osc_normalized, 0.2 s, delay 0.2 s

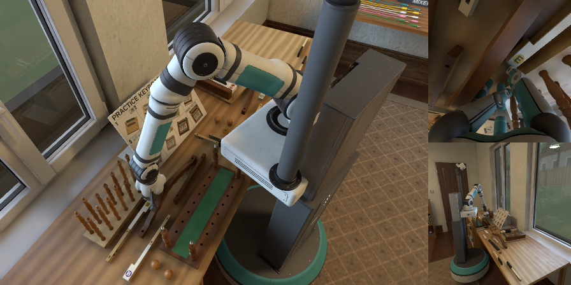R 332 415 36, 17 -10 -98, 98 8 16, 35, tips 0 26 130, 25 -4 155, 14 21 156, -12 22 155, -26 -2 155. Base. Camera -220 653 1017, 44 -45 -77, -71 -70 0

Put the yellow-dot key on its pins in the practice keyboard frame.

[-0.050, 0.134, 0.001, 0.000, 0.000, 0.000, 0.56, 0.000, 0.000, 0.000, 0.000, 0.000, 0.000, 0.000, 0.000, 0.000, 0.000, 0.000, 0.000, 0.000, 0.000, 0.000, 0.000, 0.000, 0.000]
